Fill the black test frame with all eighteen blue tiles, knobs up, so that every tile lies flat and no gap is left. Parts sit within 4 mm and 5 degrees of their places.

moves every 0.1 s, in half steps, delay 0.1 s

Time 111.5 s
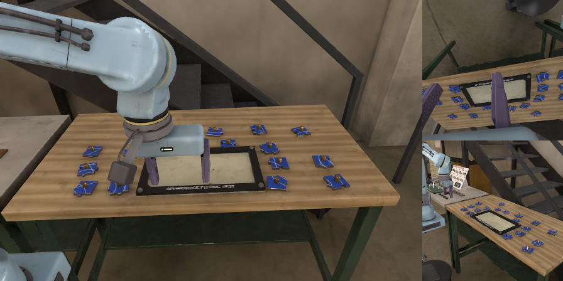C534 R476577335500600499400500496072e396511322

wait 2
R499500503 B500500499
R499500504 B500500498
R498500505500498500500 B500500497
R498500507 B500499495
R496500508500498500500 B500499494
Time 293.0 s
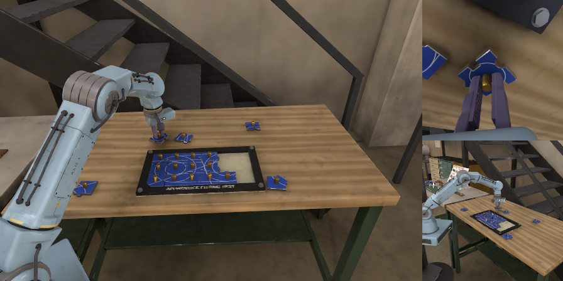C534 R445640469500600500421500439013e430563393

R562464458500532500500
R583480444500542500500
R596494436498548501500
R601498432498552501500
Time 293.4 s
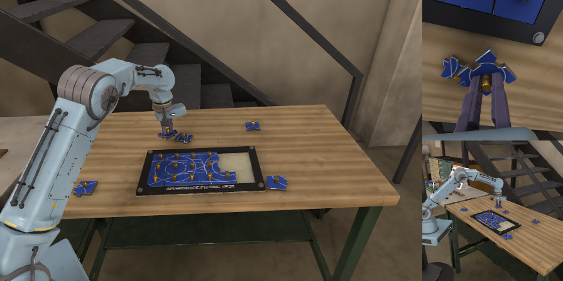C534 R457633460500600500409500459013e433558386

R601500430498552501500
R603498429499552498500
R603498431499552498500
R600498432500550500500
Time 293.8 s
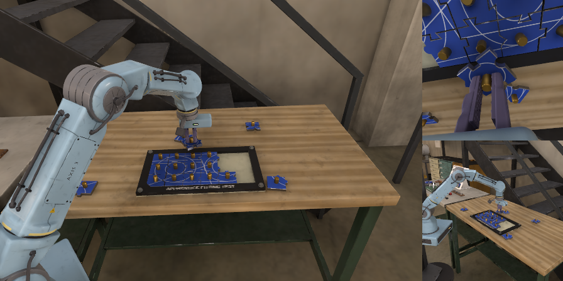C534 R480633445500600499400500498013e441555378

R598500435498548501500
R581502445498540501500
R564506457499532498500
R540518474499520498500
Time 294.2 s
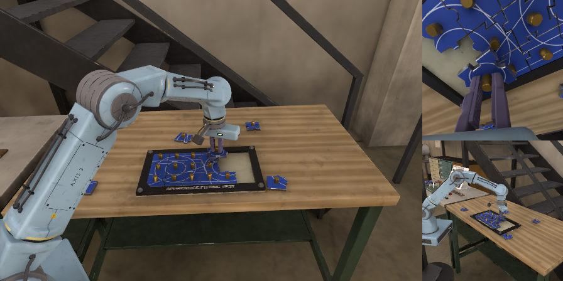C534 R502633430499600499407500536013e450557373

R520528489500510500500
R506528498
R499520498
R497512499
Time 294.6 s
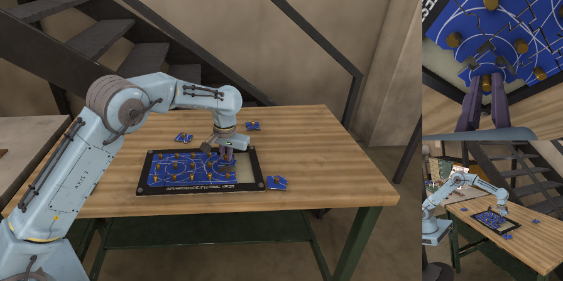C534 R506638427500600499409500542013e452560373

hold
hold
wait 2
R502502499500502500500
R504506499
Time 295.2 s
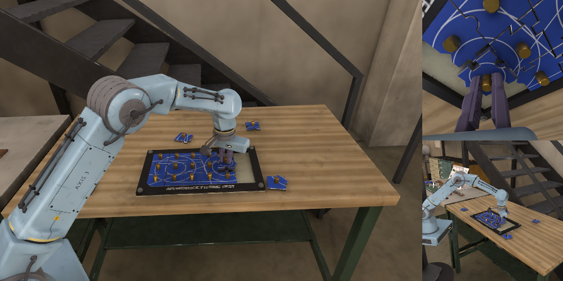C534 R506640427500600499409500542013e452560374

R502510499
R500510500
R500508500
R500508500
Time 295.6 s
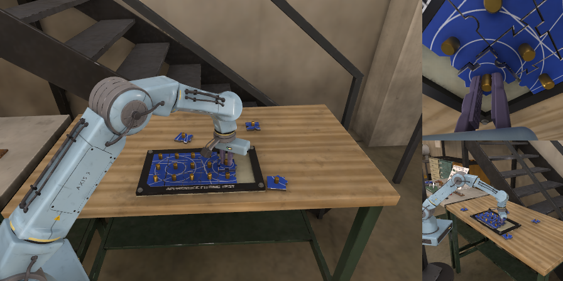C534 R506642427500600499410500543013e453561374

R500510500
R500508500
hold
hold
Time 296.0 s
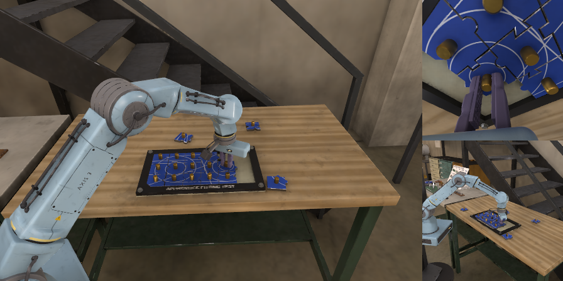C534 R506644427500600499410500543013e453561374

R500502500500500500514
R500502500500500500508
hold
hold
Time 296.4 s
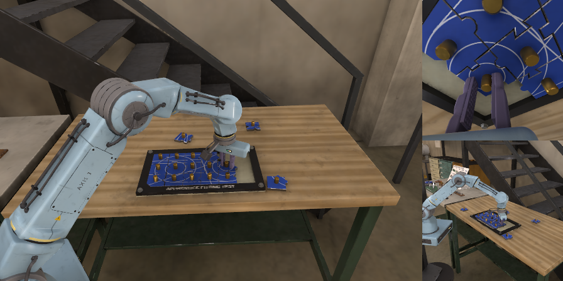C534 R506644427500600499410500543021e453561374

R498494501500500500509
R496482501
R496468501
R498460501
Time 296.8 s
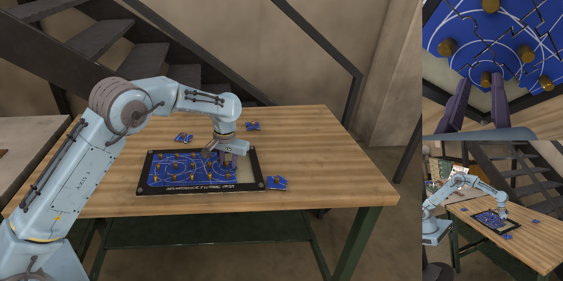C534 R506640427500600499410500543030e452560374

R501464504498494501500
R505478509494484502500
R509494520489472504500
R515500531483456506500
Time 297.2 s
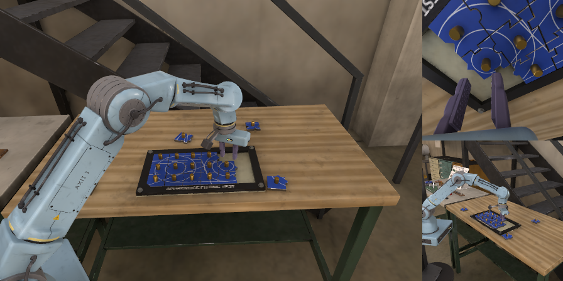C534 R507635430499600495405501532030e453562376

R517500538478442503500
R521502542475434502500
R521502542472430499500
R522504541473428494500
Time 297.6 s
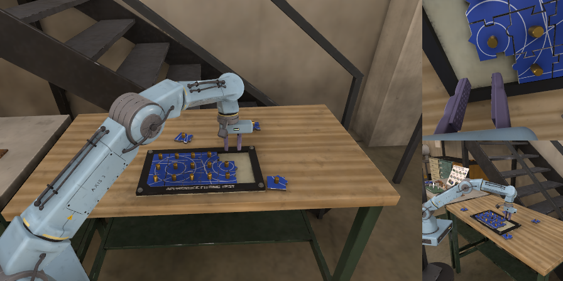C534 R511635439504597476401500484030e456579389

R520500540473428490500
R521500537475428488500
R523502543477426482500
R527500548480428479500
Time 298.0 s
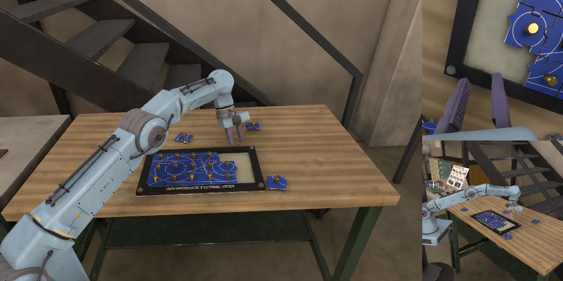C534 R515635447525591467420500440030e454590397

R531498553482430479500
R538500563485428475500
R538500569491428473500
R540498573495426472500
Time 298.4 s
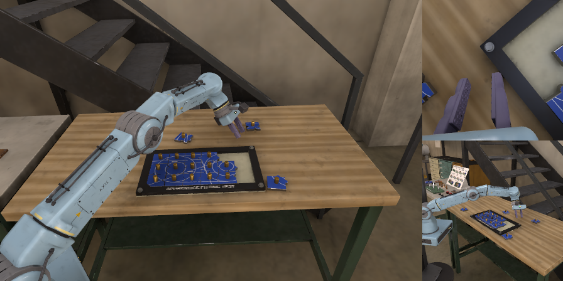C534 R523635461558579480469500405030e449593402

R536498570499428471500
R533498565503430472500
R530500564506430473500
R529504562508434474500e526484470
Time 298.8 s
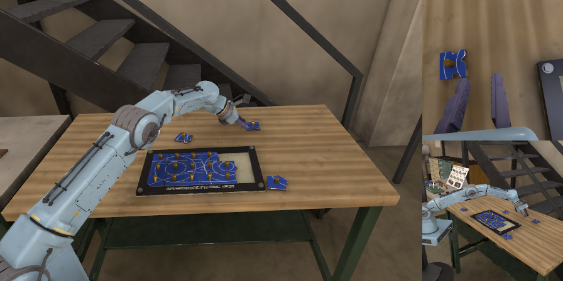C534 R530635475575564516522499402030e450587399

R524508557511438477500
R520512546513446483500
R513514533511458488500
R508514518508476493500
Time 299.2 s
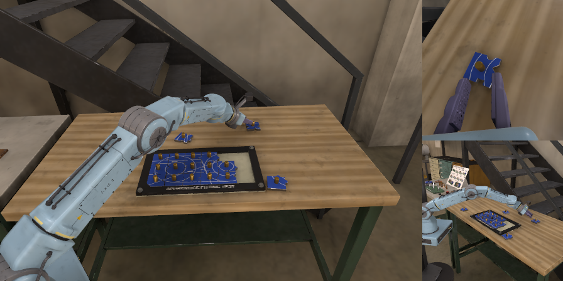C534 R534637485571553546555499416030e455588395

R503510508505488496500
hold
hold
R508506510
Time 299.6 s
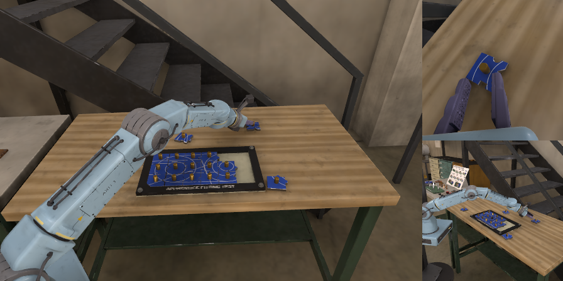C534 R535638487568550553562500421030e456589395

R517514519
R524520521
R524518519
R517516518
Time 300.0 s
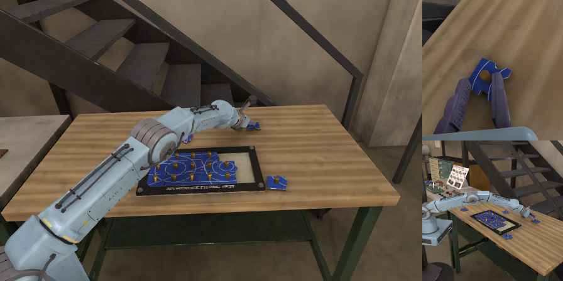C534 R538641490568550553562500421030e459597396

R509512514500500500470
R504504505
hold
hold
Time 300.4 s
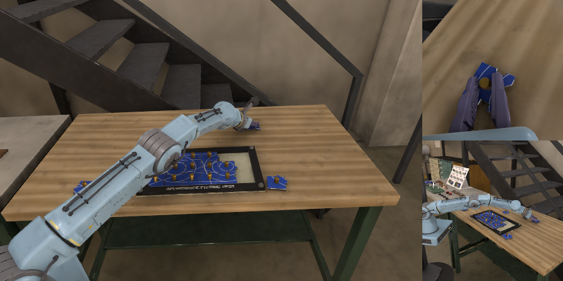C534 R540644493568550553562500421013e461606398

hold
hold
R500498500
R500488500
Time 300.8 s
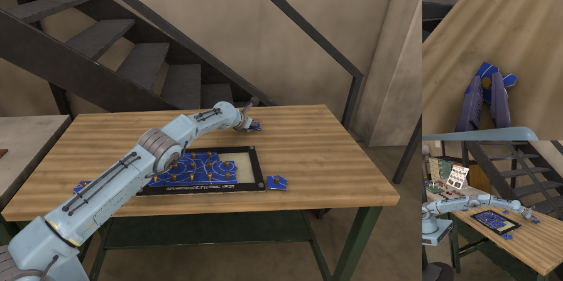C534 R540644493568550553562500421013e461606398

R500472500
R497454491502506499500
R493446479500514500500
R484454459498528501500
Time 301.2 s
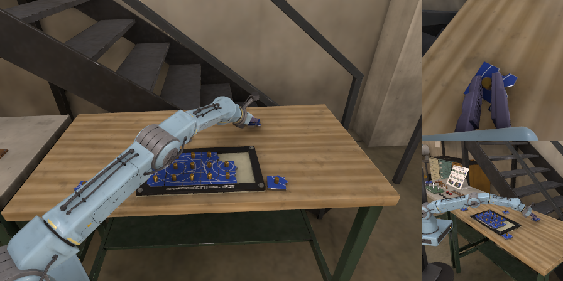C534 R540635491571550550558500418013e459599397

R481470439499542503500
R477482415500558500500
R473494395500568500500
R468500388497574499500
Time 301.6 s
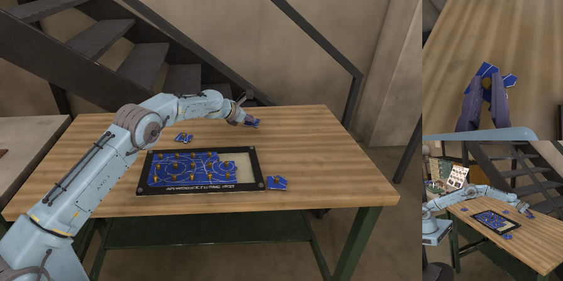C534 R536631476583550524528500404013e451587398

R467498384497576499500
R466502389498576501500
R466500387498578501500
R467502391498576501500
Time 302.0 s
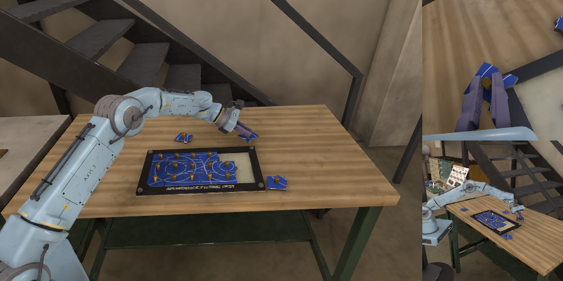C534 R529630451583550476472500404013e440580401

R466502393498574501500
R472504410496564499500
R476508428496552501500
R485518456498532501500
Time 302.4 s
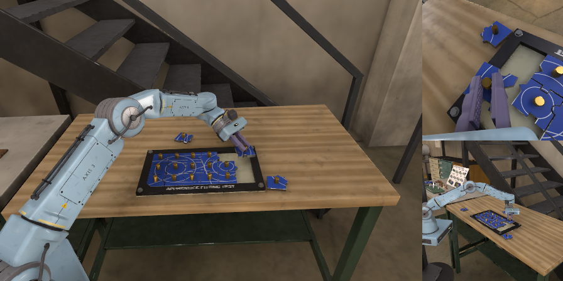C534 R523631430562549438429500429013e439583402

R492528475500518500500e515514499
R497534491500508500500
R501528496
R500516500
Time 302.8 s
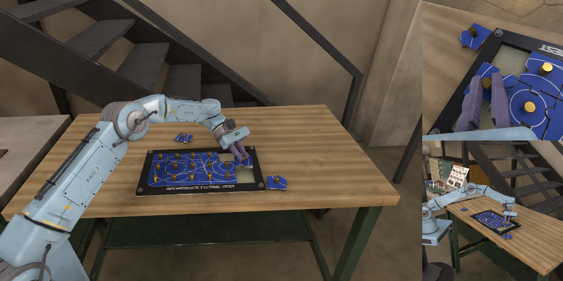C534 R521637425553549431421500439013e442585403

hold
hold
hold
R500500500500498500500
R502502499500494500500
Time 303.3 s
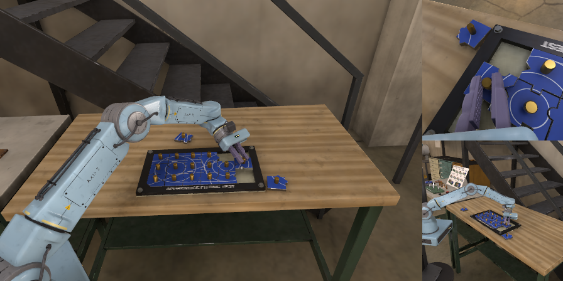C534 R521638425554549431421500438013e442586403

R502504499
R502508499
R500510500
R502514499
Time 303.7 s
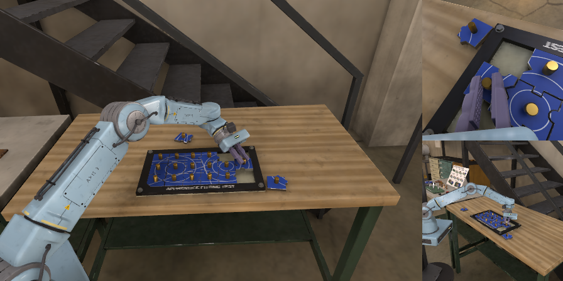C534 R521639425555549433423500436013e442586403

R502516499
R501510497
R501508497
hold
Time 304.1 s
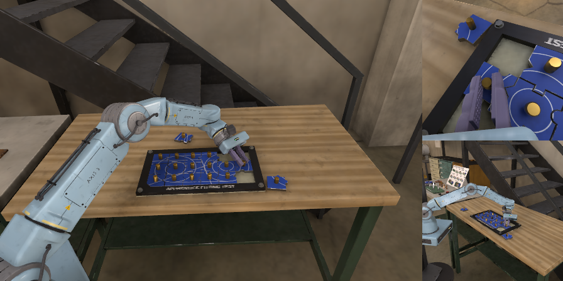C534 R521641425555549433423499436013e442586403

R500500500500500500500
hold
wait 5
R502496499
R502492499
